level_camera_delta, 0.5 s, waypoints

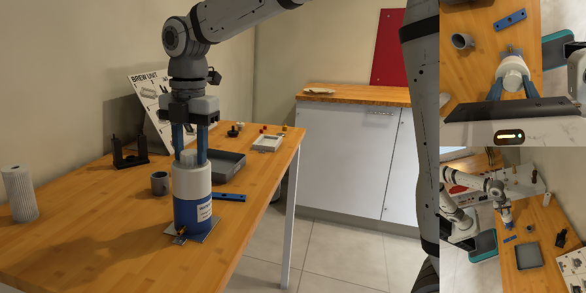R -60 229 596, 0 100 0, 88 0 -47, 43. Camera 395, 0 33 94, 100 0 0

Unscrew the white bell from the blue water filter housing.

R501499502500394500490
